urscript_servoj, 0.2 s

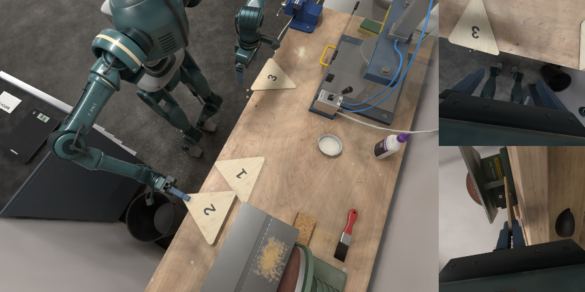R joints 62 88 -126 98 -84 -64 -101, 410 -505 912, 100 0 0, 0 0 -100, 6. L joints 104 17 -89 96 -77 93 -100, 417 8 1088, 0 0 -100, 0 -100 0, 110. Torso joints 429. Camera 633 -510 1752, -24 28 -93, 88 47 -8
servoj([1.0886, 1.5319, -2.1964, 1.7171, -1.4577, -1.1152, -1.7667]) # right
rq_move(242) # right
servoj([1.8074, 0.2937, -1.5584, 1.6772, -1.3366, 1.6263, -1.7492]) # left
rq_move(0) # left
set_torso([0.429])

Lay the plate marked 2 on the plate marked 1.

servoj([1.0776, 1.5254, -2.1863, 1.7950, -1.4192, -1.1317, -1.8565]) # right
rq_move(255) # right
